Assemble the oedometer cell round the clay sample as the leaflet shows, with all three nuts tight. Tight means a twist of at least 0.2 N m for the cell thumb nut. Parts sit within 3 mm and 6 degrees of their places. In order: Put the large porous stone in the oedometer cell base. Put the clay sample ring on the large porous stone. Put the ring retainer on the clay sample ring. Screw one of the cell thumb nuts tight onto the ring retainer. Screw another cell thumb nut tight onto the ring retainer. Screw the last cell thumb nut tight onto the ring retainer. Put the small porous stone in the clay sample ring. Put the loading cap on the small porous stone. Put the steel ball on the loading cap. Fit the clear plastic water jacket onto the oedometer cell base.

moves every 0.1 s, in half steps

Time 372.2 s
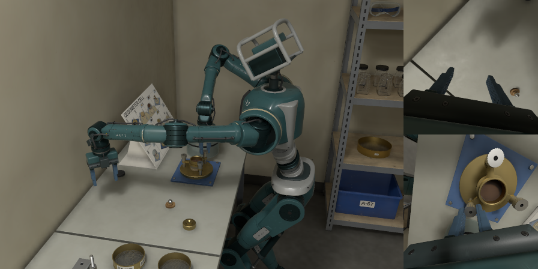C526 R503725660499600501405500468024e520628720 L407715583500600500589500546071e479654563

R505500493498524499500
hold
hold
R505500493498452499510
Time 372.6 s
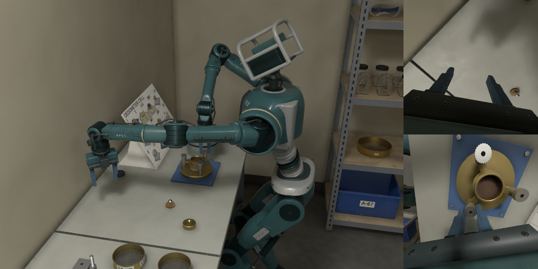C526 R503725660499600501402500479024e520627719 L407715583500600500589500546071e479654563

R505500493498406499508
R501500498498388499500
R497500501500386500500
R499500502499388502500
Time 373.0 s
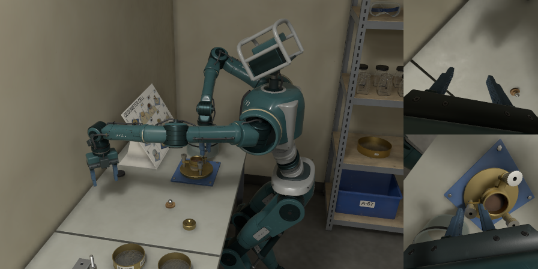C526 R503725659500600500444500417032e518633723 L407715583500600500589500546071e479654563

R500500500499388502500
R500500500499388502500
R500500500499388502500e496518509
R500502500500388500500
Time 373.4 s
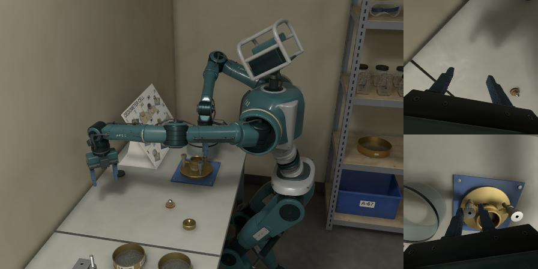C526 R503725659500600500524500403032e517638727 L407714583500600500589500546071e479653563

R500502500502388501500
R498500499499388502500
R500500500499390502500
R500500500499390502500
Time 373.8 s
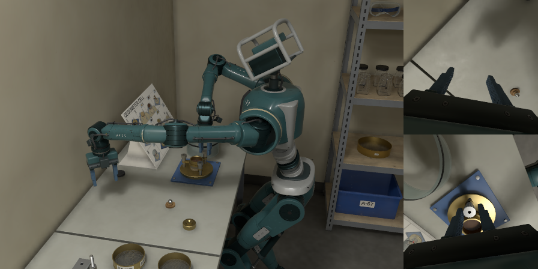C526 R503725659500600500588500453032e516643729 L407715583500600500589500546071e479653563

R500500500500388500500e498512504
R500500500500388500500
R500500500501388503500
R499500502499388502500
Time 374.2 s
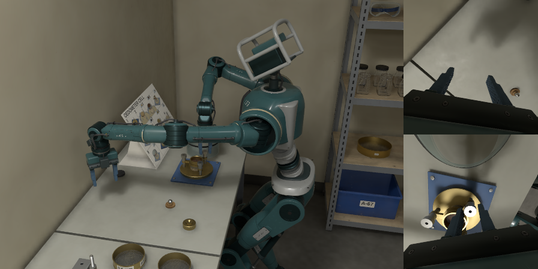C526 R503725659500600500594500534032e516646730 L407715583500600500589500546071e479654563

R500500500500388500500
R500500500500390500500
R500500500501390503500e499506502
R499500502501388503500
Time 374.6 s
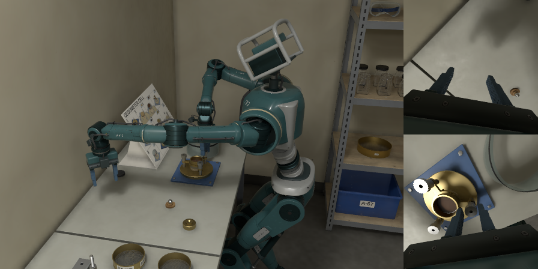C526 R503725659500600500539500592032e516649731 L407715583500600500589500546071e479654563

R500500500500388500500
R500500500500388500500
R500500500500388500500
R500500500502388501500e499502502
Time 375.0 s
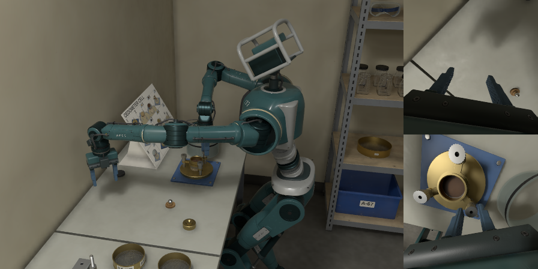C526 R503725659500600500457500590032e516652732 L407715583500600500589500546071e479654563

R500500500499404502468
R500500500500482500500
R500500500500564500500
R503502497501604498500
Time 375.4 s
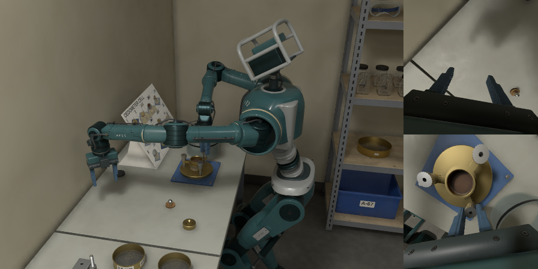C526 R503725660500600500443500582024e516651732 L407715583500600500589500546071e479654563

R503500497499612497500e500486494
R503500497498612499500
R503502497500614500500
R503502497499614497500
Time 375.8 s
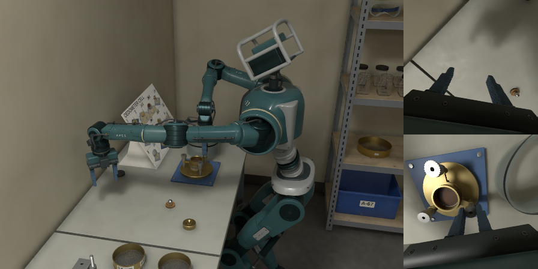C526 R503725660499600501521499598024e516649731 L407715583500600500589500546071e479654563

R503500497499614497500e502488496
R503500497498612499500
R503500497498612499500
R503500497498614499500e502486496
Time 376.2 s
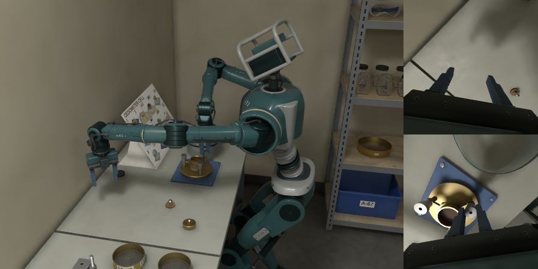C526 R503725660500600501587500550024e516647730 L407715583500600500589500546071e479654563

R502500494498614499500
R502500494498612499500e501484492
R502500494498612499500
R502500494498614499500
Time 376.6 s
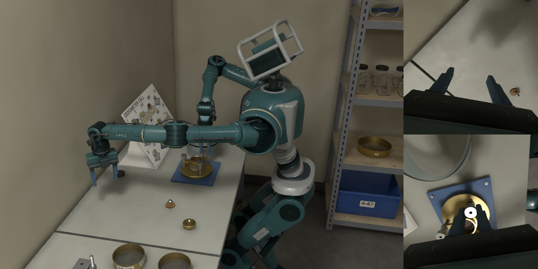C526 R503725660500600501595501469024e516643729 L407715583500600500589500546071e479654563

R502500494498614499500e502482494
R502500494498614499500
R502500494498612499500e504478491
R502500494496612498500
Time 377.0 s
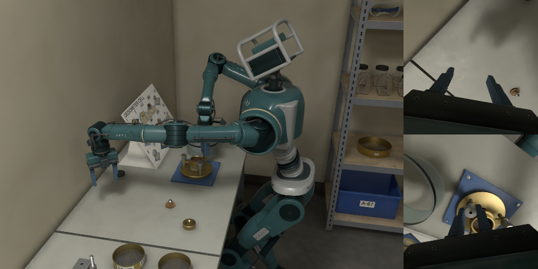C526 R503725660500600501540501408024e517639727 L407715583500600500589500546071e479654563

R502500494496612498500
R502500494498612499500e505476489
R502500496498612499500
R502500496498614499500
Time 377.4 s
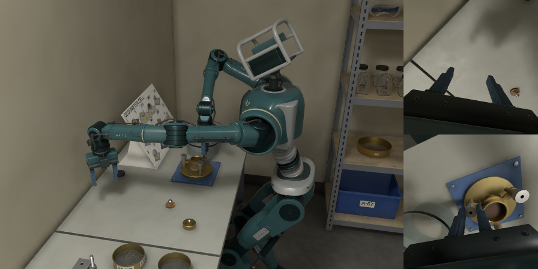C526 R503725660500600501460501408024e518635724 L407714583500600500589500546071e479653563

R502500496498614499500e507474483
R504500495498614499500
R504500495498604499500
R504500495498566499500
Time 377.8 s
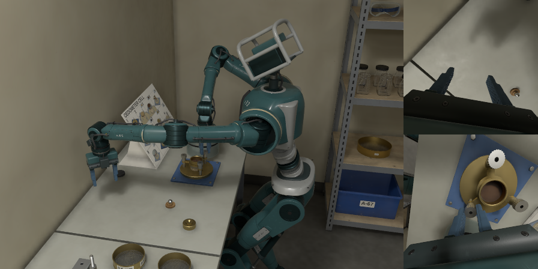C526 R503725660499600501406500466024e519629721 L407715583500600500589500546071e479654563

R503500497498524499500
hold
hold
R503500497498454499510
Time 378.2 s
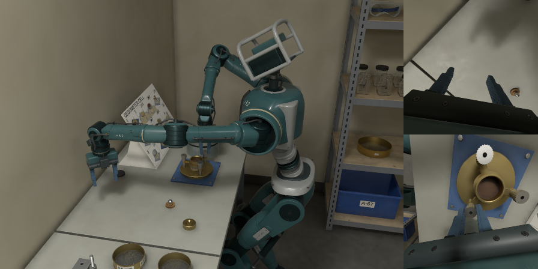C526 R503725660499600501403500476024e519629720 L407715583500600500589500546071e479654563

R503500497498408499508
R503500497498390499500
R501500498500388500500
R498502499499388502500
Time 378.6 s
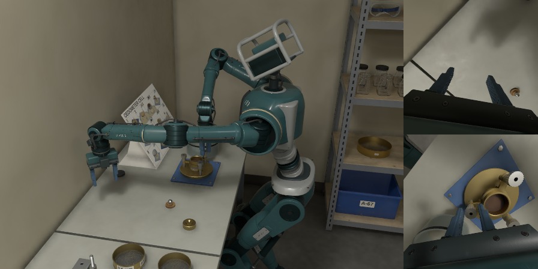C526 R503725659500600500445500417032e518634724 L407714583500600500589500546071e479654563

R498500499499388502500e495518511
R499500502499388502500
R500500500499388502500
R500502500500390500500
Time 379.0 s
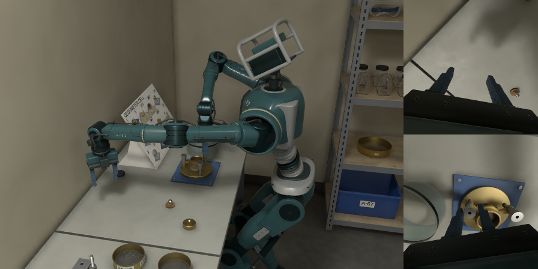C526 R503725659500600500525500403032e517639727 L407715583500600500589500546071e479653563

R500500500502388501500
R500500500501388503500
R500500500499388502500
R499500502500388500500e500512506
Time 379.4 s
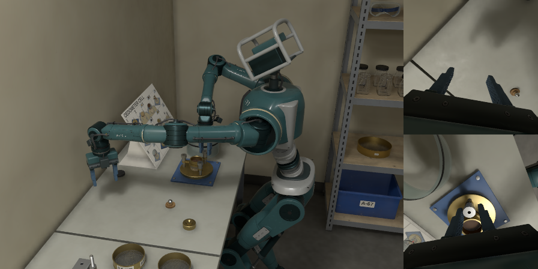C526 R503725659500600500589500454032e516643729 L407715583500600500589500546071e479653563

R500500500500390500500
R500500500499390502500
R500500500499388502500
R500500500500388500500
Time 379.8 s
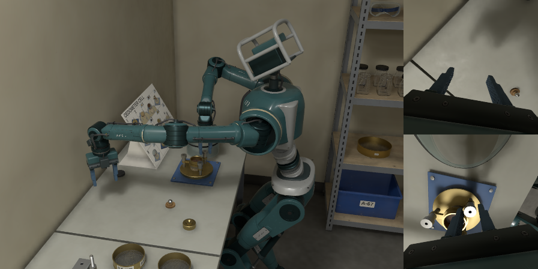C526 R503725659500600500594500534032e516646730 L407714583500600500589500546071e479654563

R500500500502388501500
R500500500502388501500e498508504
R500500500500386500500
R500500500500388500500
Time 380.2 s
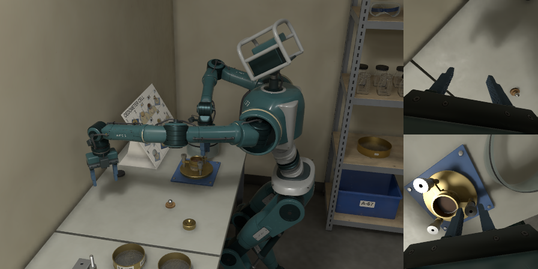C526 R503725659500600500538500593032e516649731 L407714583500600500589500546071e479654563

R500502500499388502500e500506504
R500500500499390502500
R500500500500388500500
R500500500502388501500
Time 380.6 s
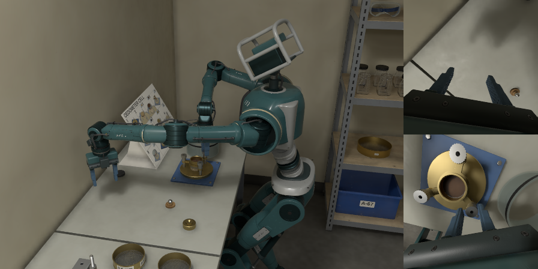C526 R503725659500600500457500590032e516651732 L407714583500600500589500546071e479654563

R499500502501404503468
R500500500500482500500
R500500500500564500500e501490498
R503500497499604497500
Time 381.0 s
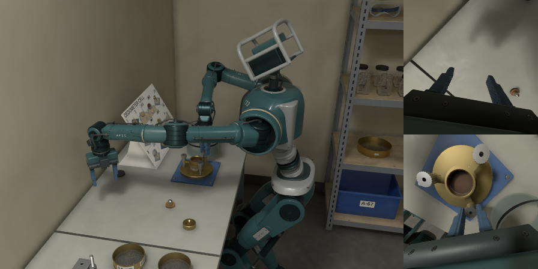C526 R503725660500600500442499582024e516652732 L407715583500600500589500546071e479654563

R503500497499612497500
R503500497498612499500e500488494
R503500497498612499500
R503500497499614497500
